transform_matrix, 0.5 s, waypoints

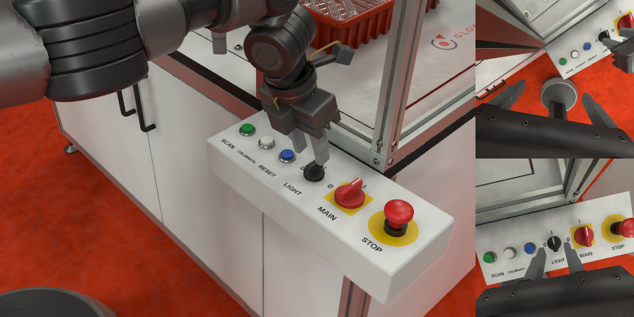R 664 37 55, 24 13 -96, 70 -71 8, 36. L 522 179 186, 0 0 -100, 0 -100 0, 110. Camera 617 -609 573, -8 77 -64, 100 7 -3
right matrix: 0.669 0.703 0.242 0.664 0.696 -0.707 0.130 0.037 0.262 0.081 -0.962 0.055; gripper: 0.036
left matrix: 1.000 0.001 0.000 0.522 0.001 -1.000 0.000 0.179 0.000 0.000 -1.000 0.186; gripper: 0.110

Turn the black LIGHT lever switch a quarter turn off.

right matrix: 0.666 0.705 0.243 0.672 0.698 -0.704 0.131 0.040 0.263 0.082 -0.961 0.024
